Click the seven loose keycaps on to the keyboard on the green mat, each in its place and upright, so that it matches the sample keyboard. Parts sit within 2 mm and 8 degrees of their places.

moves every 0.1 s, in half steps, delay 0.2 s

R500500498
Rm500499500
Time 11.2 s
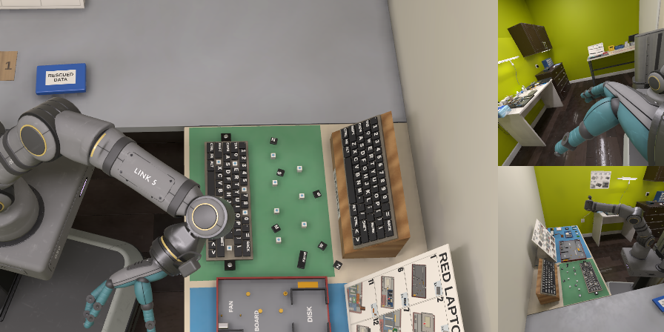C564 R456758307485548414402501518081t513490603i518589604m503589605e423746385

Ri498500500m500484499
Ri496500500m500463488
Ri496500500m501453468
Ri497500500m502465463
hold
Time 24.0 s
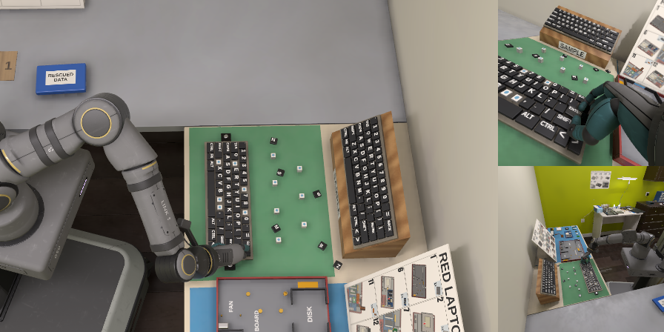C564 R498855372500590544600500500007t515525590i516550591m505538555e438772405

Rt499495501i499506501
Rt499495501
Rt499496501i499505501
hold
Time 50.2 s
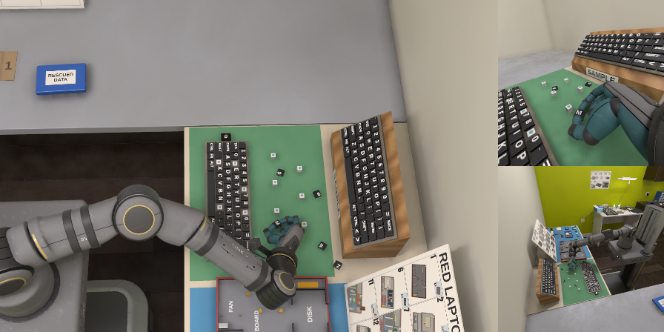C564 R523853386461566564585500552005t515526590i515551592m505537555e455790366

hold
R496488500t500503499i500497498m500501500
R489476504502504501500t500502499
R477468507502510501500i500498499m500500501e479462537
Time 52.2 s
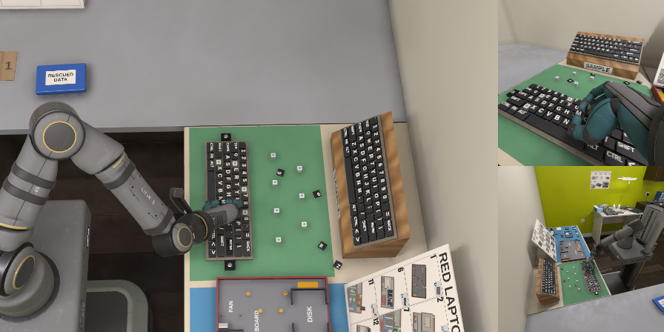C564 R493849397496577563600500506005t515526590i516550592m505537557e420762393

hold
hold
hold
R501508498500504500500t500504499i500496498
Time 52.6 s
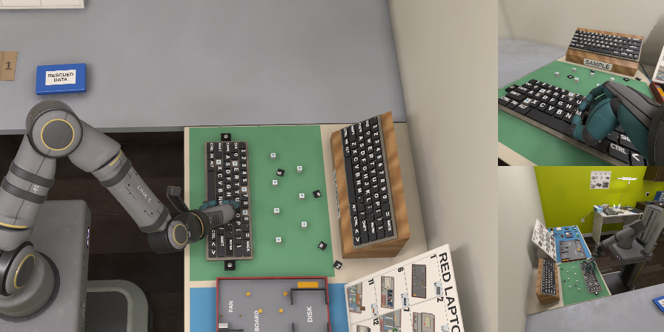C564 R492851397497578562600500504005t515526590i516550592m505537557e420762394

R501516498498508499500m500500499
R499522497t500505499m500500498
R499520497
R499514497i501495498m500501498
R501510498t500504498i500496498
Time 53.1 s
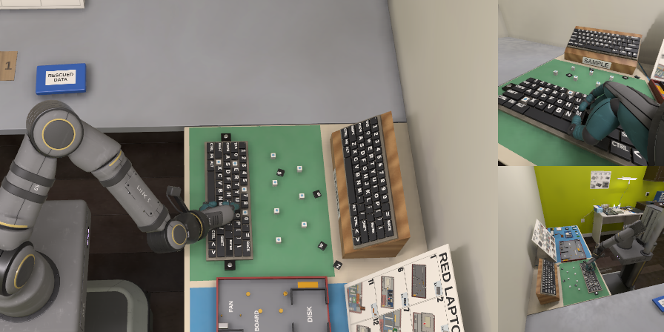C564 R492854397499579562600500501005t515526591i515550592m505537556e420764395

Rt500501499i500499499m500500501
Rt500499500i500501500
Rt500498500
Rt500497500i500502500
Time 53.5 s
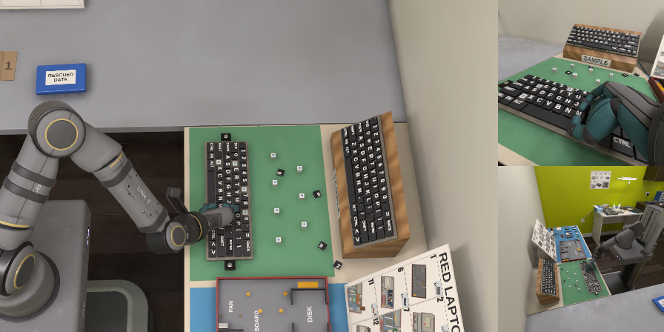C564 R492855397500579562600500501006t515526591i515550592m505538554e420764395

Rt499496501i499503500
Rt499495501i499504500
Rt498495501i499504500
Ri499504500
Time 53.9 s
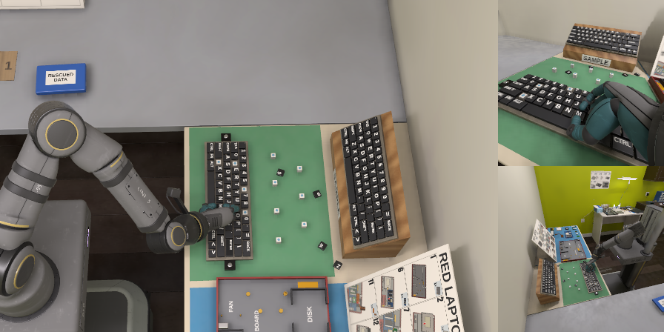C564 R492855397500579561600500501008t516524590i515552591m505537556e420764395

R501500498t498496501
R501498498
R501494498t499500501i500502500m500499507
R501490498t499501500i500498500
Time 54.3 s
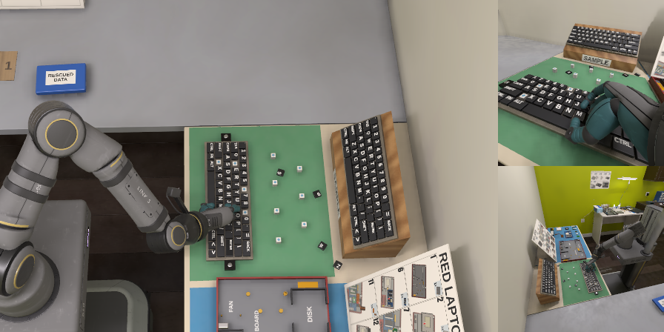C564 R492855397500579561600500501014t515520590i514556591m505537556e420764395

Rt500505498i501494498m500500503
Rt500509497i501491497m500500498
R501496498t500501500i500502500m500500501
Rt500500501i500500502m500500502
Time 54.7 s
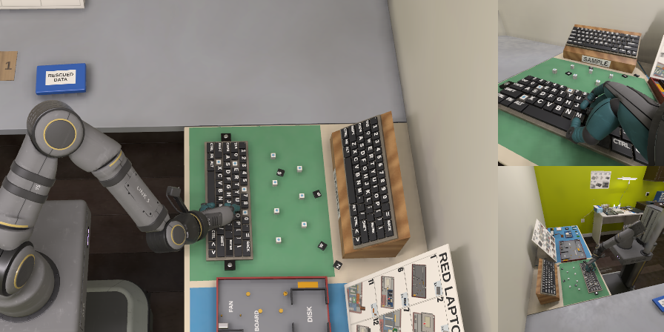C564 R492854397500579561600500501009t515523590i515553590m505536561e420764395

Rt500501501i500498502
Rt500503501i500496501
Rt500504500i500495500
Rt500504500i501495500
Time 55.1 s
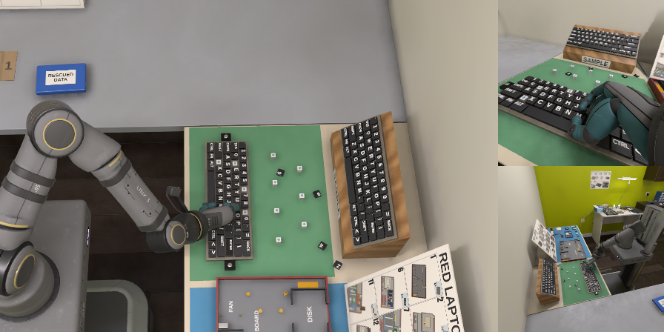C564 R492854397500579561600500501004t515526590i515550592m505536562e420763395

Ri501495500
Rt500503500i501495500
Rt500503500
R501500498t500504500
